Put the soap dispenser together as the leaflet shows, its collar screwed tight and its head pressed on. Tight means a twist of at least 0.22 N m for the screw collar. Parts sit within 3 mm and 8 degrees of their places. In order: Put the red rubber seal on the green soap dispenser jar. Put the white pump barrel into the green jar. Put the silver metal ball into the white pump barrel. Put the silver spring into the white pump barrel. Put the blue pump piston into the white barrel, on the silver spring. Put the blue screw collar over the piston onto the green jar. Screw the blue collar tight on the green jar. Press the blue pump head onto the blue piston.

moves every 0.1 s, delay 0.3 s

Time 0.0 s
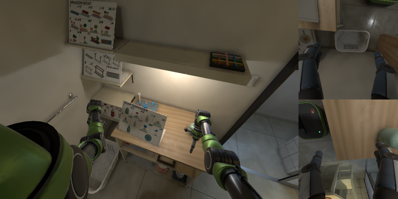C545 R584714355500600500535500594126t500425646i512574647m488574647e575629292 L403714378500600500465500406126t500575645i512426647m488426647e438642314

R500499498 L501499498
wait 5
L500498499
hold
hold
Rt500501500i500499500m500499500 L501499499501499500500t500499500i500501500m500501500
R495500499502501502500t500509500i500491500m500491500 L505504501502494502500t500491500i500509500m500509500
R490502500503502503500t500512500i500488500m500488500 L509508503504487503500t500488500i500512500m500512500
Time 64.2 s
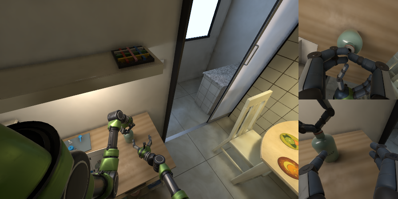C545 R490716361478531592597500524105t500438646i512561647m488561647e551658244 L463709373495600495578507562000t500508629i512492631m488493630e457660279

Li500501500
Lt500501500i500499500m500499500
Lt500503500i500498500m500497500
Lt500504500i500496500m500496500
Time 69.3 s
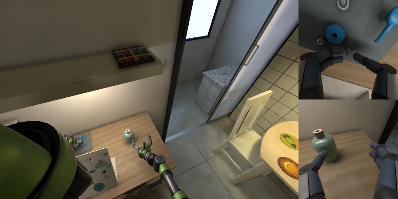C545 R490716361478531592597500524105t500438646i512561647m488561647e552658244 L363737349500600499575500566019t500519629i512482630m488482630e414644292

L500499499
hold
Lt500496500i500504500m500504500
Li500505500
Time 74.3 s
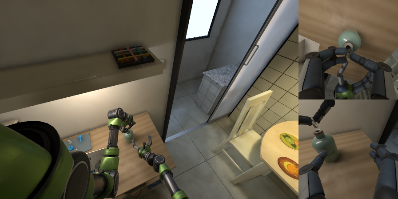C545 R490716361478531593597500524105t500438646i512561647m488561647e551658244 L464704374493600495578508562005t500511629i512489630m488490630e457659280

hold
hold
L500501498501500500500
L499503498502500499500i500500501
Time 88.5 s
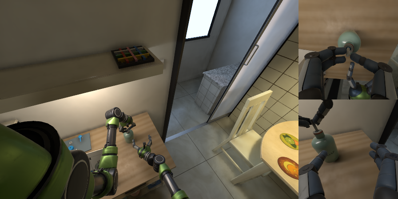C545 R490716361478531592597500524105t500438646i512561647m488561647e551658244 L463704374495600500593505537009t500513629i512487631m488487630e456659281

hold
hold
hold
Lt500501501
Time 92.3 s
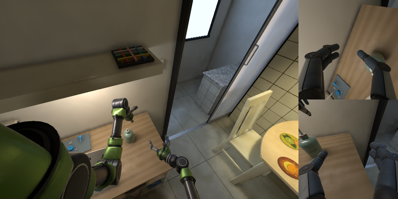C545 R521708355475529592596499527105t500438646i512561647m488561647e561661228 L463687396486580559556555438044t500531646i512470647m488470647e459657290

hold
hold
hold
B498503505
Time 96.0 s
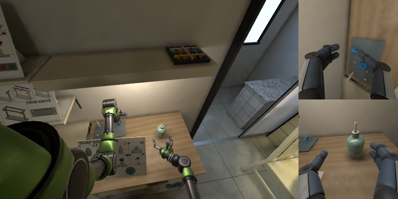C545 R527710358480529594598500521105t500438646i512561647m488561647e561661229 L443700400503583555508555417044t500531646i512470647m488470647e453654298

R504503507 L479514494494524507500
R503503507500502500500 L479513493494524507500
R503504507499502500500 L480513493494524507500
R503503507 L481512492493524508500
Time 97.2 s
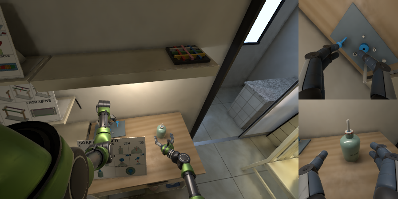C545 R531713365486530594599500515105t500438646i512561647m488561647e561660236 L424714394517595527435531431044t500531646i512470647m488470647e447648307

R500501504 L487507495492522509500
R500501504 L488508496492522510500
R500501504 L489509498492522510500
R500502504 L490512499493521510500
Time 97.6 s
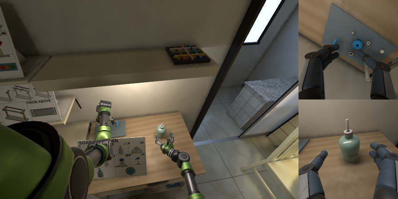C545 R531714367486530594599500515105t500438646i512561647m488561647e560660239 L419718392512598513416517449044t500531646i512470647m488470647e446646310

R500502504500501500500 L493517499494519509500
R500502503 L495521499495515507500
L498521498497510505500
L499517498
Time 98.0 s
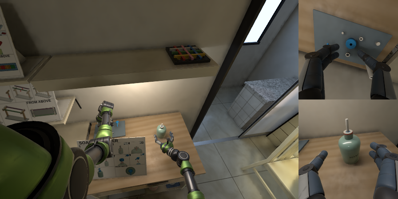C545 R531715369486531594599500515105t500438646i512561647m488561647e560659241 L416721392505600504406506467044t500531646i512470647m488470647e447645312

L500511498500502501500
R501499499 L500507499
hold
L501502499
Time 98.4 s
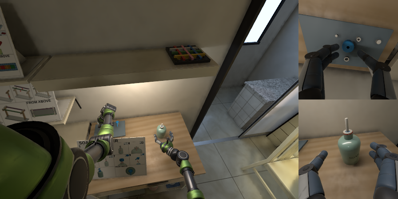C545 R531715370487531594599500514105t500438646i512561647m488561647e560659242 L415728391500600500403500477044t500531646i512470647m488470647e447643315

hold
hold
hold
L500506498500499500500
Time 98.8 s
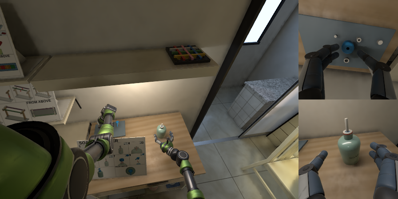C545 R531715370487531594599500514105t500438646i512561647m488561647e560659242 L415729392500600500403500477044t500531646i512470647m488470647e447643316

L499513497500498500500
L499516497
L500514498
L501510498
L501507498
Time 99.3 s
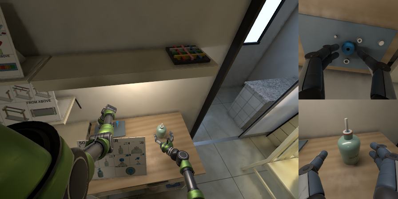C545 R531715370487531594599500514105t500438646i512561647m488561647e560659243 L414732391500600500403500476044t500531646i512470647m488470647e447641318

hold
L501501498500501500500
hold
hold
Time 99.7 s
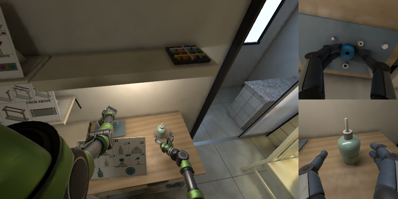C545 R531715370487531594599500514105t500438646i512561647m488561647e560659242 L414735391500600500403500476044t500531646i512470647m488470647e446639320

hold
Lt500495500i500505500m500505500
Lt500492500i500508500m500508500
Lt500492498i500506499m500506499
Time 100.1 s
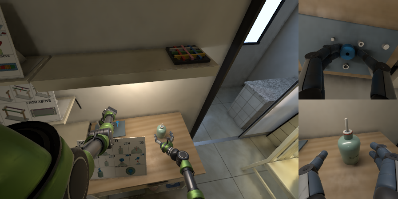C545 R531715370487531594599500514105t500438646i512561647m488561647e560659242 L415736391500600500403500477044t500531646i512470647m488470647e446639320

Lt500497500i500503500m500503500
Lt500499500i500502500m500503500
Lt500490497i500509498m500509498
Lt500479492i500516495m500516495
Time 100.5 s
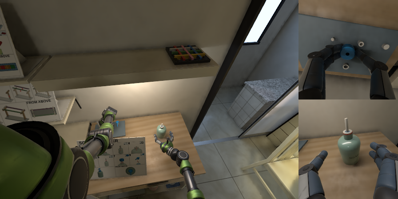C545 R531715370487531594599500514105t500438646i512561647m488561647e560659242 L415736391500600500403500477031t500524645i512476647m488476647e446639320

Lt500474488i500520492m500520492
L500497499t500476490
L500494499i500521492m500521492
L500490499
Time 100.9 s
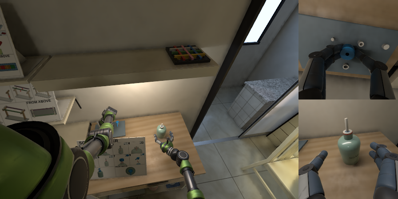C545 R531715370487531594599500514105t500438646i512561647m488561647e560659242 L415736391500600500403500477027t500521644i512478647m488477647e446639320

L501485499
L501482499
L501485499
hold
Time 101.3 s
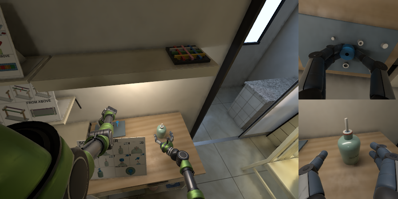C545 R531715370487531594599500514105t500438646i512561647m488561647e560659242 L414734391500600500403500477026t500521644i512478646m488478646e446640320

hold
hold
hold
R500502506 L518492498500501500500
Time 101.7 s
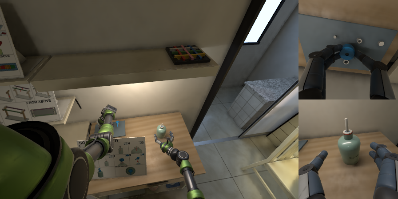C545 R531715370487531594599500514105t500438646i512561647m488561647e560659242 L415731391500600500403500477026t500521644i512478646m488478646e447642317

R499505513 L537486497501503500500
R499507519 L555480496501504500500
R500507521 L564476496500505499500
R499507522 L568475497500505499500
R498507522 L569474498500506499500
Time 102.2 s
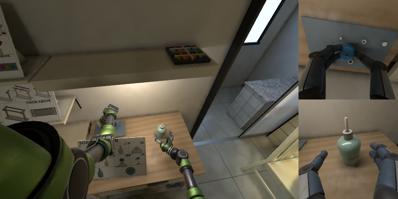C545 R531717373487530594599500514105t500438646i512561647m488561647e560658247 L423727391500600500402500479026t500521644i512478646m488478646e451645313

R497506521 L570475498500506499500
R497505519 L570475497500506498500
R499503512 L570474497500505498500
R500501506500499500500t500503500i500497500m500497500 L570473497500505498500
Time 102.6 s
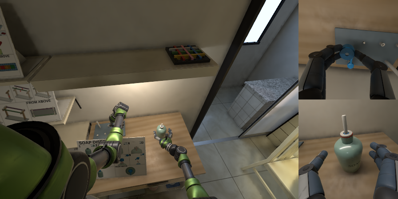C545 R530719379487530594599500514105t500438646i512561647m488561647e559655255 L441721391501600501401501484026t500521644i512478646m488478646e457648309

Rt500504500i500496500m500496500 L570473497500505499500
R501499499500500500500t500508500i500492500m500492500 L570473497500506499500
Rt500502500i500499500m500499500 L571474498500506499500
Rt500510501i500493501m500493501 L572475499500505499500
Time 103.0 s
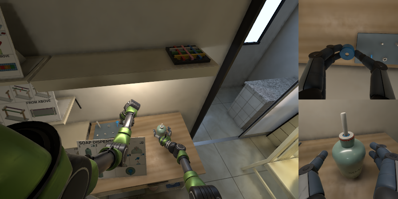C545 R529720383486530594599500514103t500440646i512559647m488559647e559651264 L463713391502600501401502489026t500521644i512478646m488478646e464649307

R500499499t500504500i500495500m500495500 L572476499500505499500
Ri500497499m500497499 L572477498500505498500
Rt500502499i500498499m500498499 L571478497500506498500
Rt500503500i500496500m500496500 L571477497500506498500
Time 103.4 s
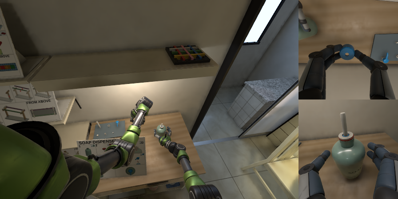C545 R529720384487530594599500514089t500447646i512553647m488553647e558651265 L485705391503600501400503495026t500521644i512478646m488478646e473647309

Rt500504500i500495500m500495500 L570477497500507498500
Rt500505500i500495500m500495500 L568478498501507498500
Ri500495500m500495500 L561481499500506499500
Rt500504500i500495500m500495500 L552486499499505499500
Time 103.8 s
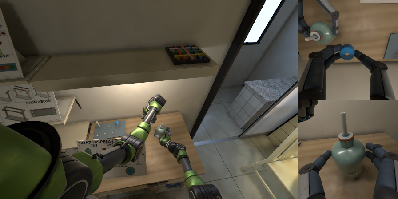C545 R529721384487530594599500514080t500451646i512548647m488548647e558651265 L510698391504600501400504502026t500521644i512478646m488478646e485641313

Rt500499500i500495500m500499500 L535495499
Rt500506500m500496500 L519502498
Rt500518498i500488499m500487499 L507506498
Rt500528495i500481498m500479498 L502506499
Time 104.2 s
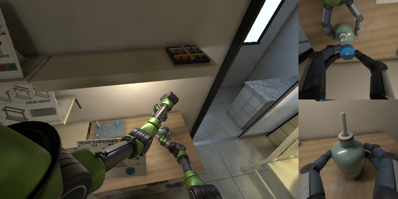C545 R529721384487530594599500514074t500454646i512544647m488545647e558651265 L526693391505600500400505508026t500521644i512478646m488478646e492635316

Rt500529494i500478497m500478497
Rt500530493i500476496m500476496
Rt500529494m500475496 L499500499
hold
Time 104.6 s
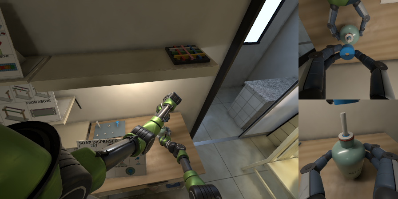C545 R529721384487530594599500514070t500457645i512543647m488544647e558651264 L529695391506600500401506509026t500521644i512478646m488478646e496632317

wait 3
L499500498
hold
hold
L499499499
hold
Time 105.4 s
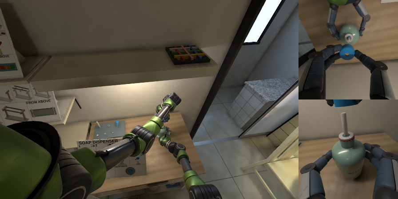C545 R529721384487530594599500514070t500457645i512543646m488544647e558651265 L529696391506600500401506509026t500521644i512478646m488478646e495632317

hold
L499501490500500501500
L498504482
L499509480t500478492i500521492m500522492
L499511484500500501500
L500511490
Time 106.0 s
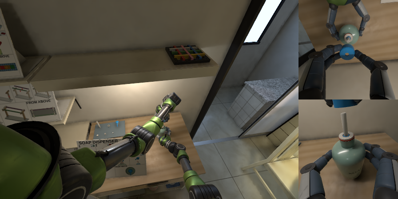C545 R529721384487530594599500514070t500457645i512543646m488544647e558651264 L528696390505600500401505509026t500521644i512478646m488478646e495634316

L500508495
L500506497
L500504498t500478491i500519492m500520492
L500504497
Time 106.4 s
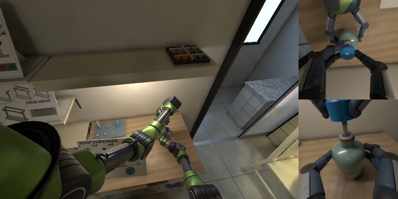C545 R529720384487530594599500514070t500457645i512543646m488544647e558651265 L528699386504600500400504509026t500522645i512479646m488478646e494636313

L500505498
L500507498
L500509498
L500511499
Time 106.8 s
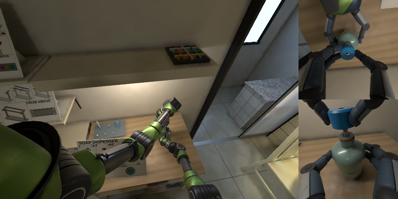C545 R529720384487530594599500514070t500457645i512543646m488544647e558651265 L528701385504600500400504509026t500522645i512479646m488479646e494636313

L500513499
L500512499
L499510499
L499506499
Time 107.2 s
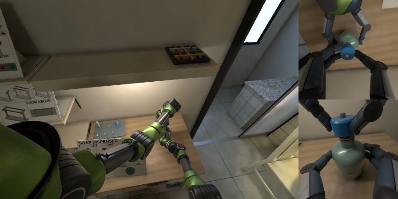C545 R529721384487530594599500514070t500457645i512543646m488544647e558651265 L528704385504600499400504509026t500522645i512479646m488479646e494636313

L499504499500501500500
hold
hold
hold
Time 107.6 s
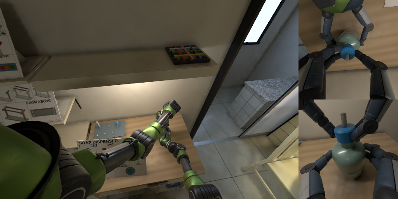C545 R529721384487530594599500514070t500457645i512543646m488544647e558651265 L528707385505600499400505509026t500522645i512479645m488478646e495636314

L499501499
L499502499501503500500
L499503499500520500500
L499503499500540500500
L499503500500556500500
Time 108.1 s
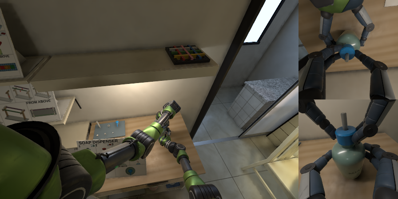C545 R529721384487530594599500514070t500457645i512543646m488544646e558651265 L528708385504600499401504510026t500521644i512479646m488478646e495635314

L499503500500565500500
L499503500501568500500
L499503500501569500500
L499502500501569500500
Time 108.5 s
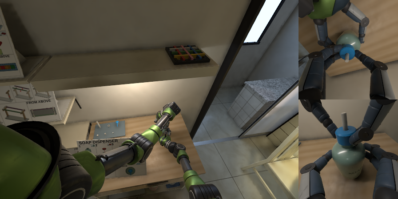C545 R529721384487530594599500514070t500457645i512543646m488544646e558651265 L529708385504600498408505540026t500521644i512479646m488478646e493640310

L499502499501569500500
L500503499501569500500t500478492i500520493m500521492
L500503499501566500500t500483494i500515495m500516494
L499502499502548499500t500494499i500505499m500506499
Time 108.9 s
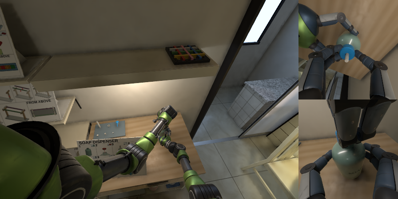C545 R529721384487530594599500514070t500457645i512543646m488544646e558651265 L529708386502600495458505591026t500521644i512479646m488478646e486647301

L499502499501529499500t500501500i500499500m500499500
Lt500502500i500498500m500498500
L499503499500505500500t500503500i500497500m500497500
Lt500503500i500496500m500496500
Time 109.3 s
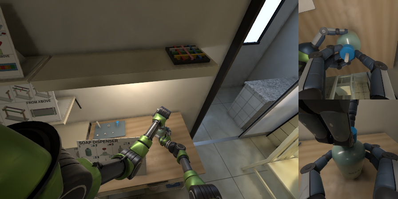C545 R529721384487530594599499514070t500457645i512543646m488544646e558651265 L529708386499600496529504596027t500522644i512478646m488478646e480651297

Lt500506500i500495500m500495500
Li500495500m500495500
Lt500504501m500497501
Li500498501
